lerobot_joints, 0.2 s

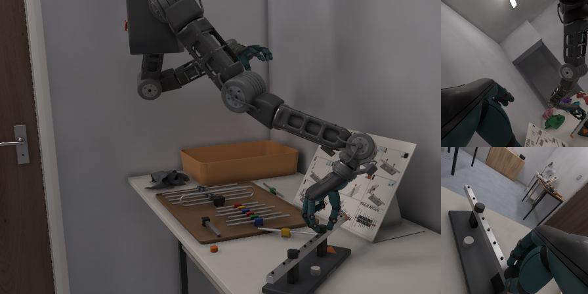R joints 30 12 42 41 -33 -104 147, 368 -539 98, -1 -1 -100, -100 8 1, 20, tips 13 27 124, 24 61 125, 6 63 126, -10 43 55. L joints -19 26 7 135 96 -63 -58, 359 122 459, 24 -66 -71, -24 67 -70, 96, tips 15 12 123, 21 -106 124, 4 -106 125, -13 -107 122. Torso joints 616. Base. Camera -70 -1809 579, 14 97 -20, 99 -15 -4
{"right_j1.pos": 29.9, "right_j2.pos": 12.0, "right_j3.pos": 41.7, "right_j4.pos": 41.4, "right_j5.pos": -32.8, "right_j6.pos": -103.5, "right_j7.pos": 147.5, "right_grip.pos": 20, "right_thumb_x.pos": 13.1, "right_thumb_y.pos": 27.5, "right_thumb_z.pos": 124.3, "right_index_x.pos": 23.7, "right_index_y.pos": 61.0, "right_index_z.pos": 125.3, "right_middle_x.pos": 5.7, "right_middle_y.pos": 63.0, "right_middle_z.pos": 125.8, "right_ring_x.pos": -10.0, "right_ring_y.pos": 43.0, "right_ring_z.pos": 55.4, "left_j1.pos": -18.9, "left_j2.pos": 26.1, "left_j3.pos": 7.0, "left_j4.pos": 134.9, "left_j5.pos": 95.6, "left_j6.pos": -62.6, "left_j7.pos": -57.6, "left_grip.pos": 100, "left_thumb_x.pos": 15.1, "left_thumb_y.pos": 12.0, "left_thumb_z.pos": 123.1, "left_index_x.pos": 21.1, "left_index_y.pos": -105.7, "left_index_z.pos": 124.2, "left_middle_x.pos": 4.0, "left_middle_y.pos": -106.2, "left_middle_z.pos": 125.3, "left_ring_x.pos": -12.5, "left_ring_y.pos": -106.9, "left_ring_z.pos": 121.5, "t1.pos": 616.1, "forward.pos": 0.0, "left.pos": 0.0, "turn_left.pos": 0.0}

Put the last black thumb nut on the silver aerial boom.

{"right_j1.pos": 22.4, "right_j2.pos": 8.4, "right_j3.pos": 34.3, "right_j4.pos": 53.7, "right_j5.pos": -34.5, "right_j6.pos": -102.0, "right_j7.pos": 131.7, "right_grip.pos": 31, "right_thumb_x.pos": 13.2, "right_thumb_y.pos": 21.6, "right_thumb_z.pos": 124.3, "right_index_x.pos": 23.3, "right_index_y.pos": 68.0, "right_index_z.pos": 125.3, "right_middle_x.pos": 5.7, "right_middle_y.pos": 70.0, "right_middle_z.pos": 125.8, "right_ring_x.pos": -10.0, "right_ring_y.pos": 42.5, "right_ring_z.pos": 56.8, "left_j1.pos": -19.0, "left_j2.pos": 26.1, "left_j3.pos": 7.1, "left_j4.pos": 134.9, "left_j5.pos": 95.7, "left_j6.pos": -62.6, "left_j7.pos": -57.6, "left_grip.pos": 100, "left_thumb_x.pos": 15.0, "left_thumb_y.pos": 12.0, "left_thumb_z.pos": 123.1, "left_index_x.pos": 21.1, "left_index_y.pos": -105.7, "left_index_z.pos": 124.2, "left_middle_x.pos": 4.0, "left_middle_y.pos": -106.2, "left_middle_z.pos": 125.3, "left_ring_x.pos": -12.6, "left_ring_y.pos": -106.9, "left_ring_z.pos": 121.5, "t1.pos": 616.2, "forward.pos": 0.0, "left.pos": 0.1, "turn_left.pos": 0.0}
